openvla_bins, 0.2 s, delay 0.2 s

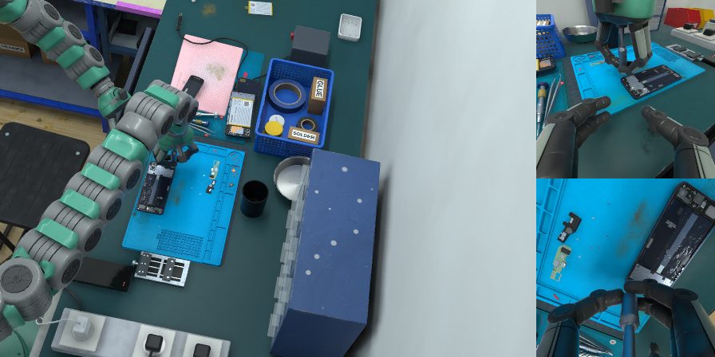R -249 -46 1765, -13 53 84, -93 24 -29, 0, tips 0 -10 129, 12 6 131, -12 7 131. L -344 -114 1779, 59 78 21, -64 61 -47, 40, tips 0 29 145, 12 -28 146, -12 -28 147. Camera 1531, 13 -53 -84

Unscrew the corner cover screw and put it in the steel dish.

128 128 129 132 111 101 0 128 128 128 128 128 128 128 128 128 128 128 128 128 128 128 81 128 128 128 128 128 128 128 128 128
